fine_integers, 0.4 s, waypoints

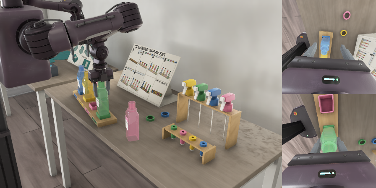R 385 -40 148, 0 0 -100, 98 -19 0, 50. L 477 347 237, 0 0 -100, 98 -17 0, 80. Base. Camera -231 -1124 679, 57 72 -40, 78 -62 0
38490,-4020,14829,24231,19974,-42,4959,47731,34655,23651,24038,20185,21,8004,0,0,0

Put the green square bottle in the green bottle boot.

38457,-4005,12990,24169,20089,47,3971,47744,34649,23641,24042,20188,20,8004,1,2,1
